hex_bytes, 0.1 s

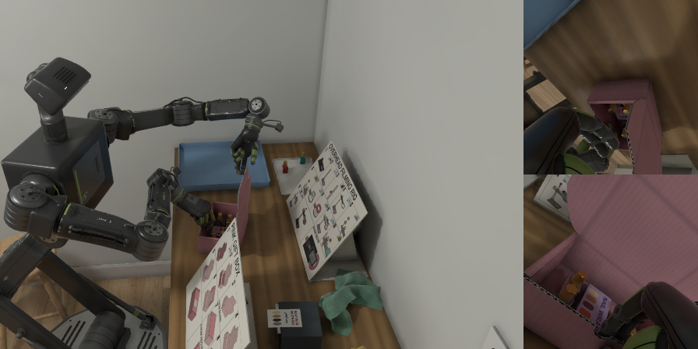R -164 1089 1307, 18 98 -3, 97 -19 -16, 0, tips 15 39 123, 23 51 125, 5 52 124, -10 43 56, -22 42 51. L -24 932 1433, 4 25 -97, 55 -82 -18, 48, tips 15 -15 124, 24 -78 125, 7 -78 126, -10 -40 66, -21 -40 59. Base. Camera 1142, 1 56 83, 100 -3 0

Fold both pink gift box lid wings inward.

800800800800800800FFF8008008008008008008008008008008008008008008007F77F68328008008007F2800800800800800800800800800800800800800800800800800800
